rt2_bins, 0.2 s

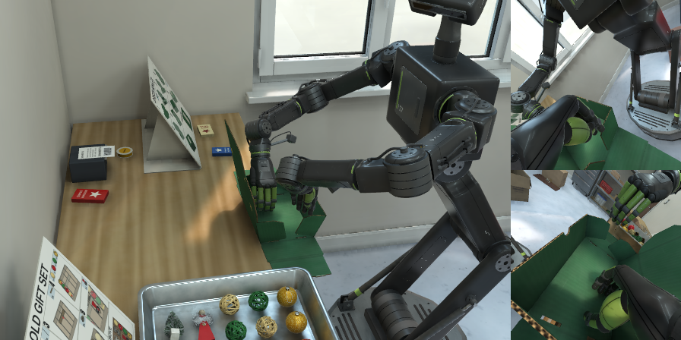R 473 -73 818, 0 0 -100, 1 100 0, 42, tips 15 18 125, 21 76 125, 4 75 125, -13 76 122, -28 78 110. L 405 122 911, -6 -9 -99, 55 83 -10, 0, tips 14 -61 117, 22 -46 124, 4 -49 124, -13 -51 121, -28 -53 110. Base. Camera 806 1357 1791, -17 -85 -51, -98 19 2

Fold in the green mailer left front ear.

0 128 128 128 128 128 128 144 128 128 128 128 128 128 128 128 128 128 128 128 128 128 128 128 124 126 130 126 120 255 128 125 126 128 129 127 128 128 128 128 128 128 128 128 128 128 128 128
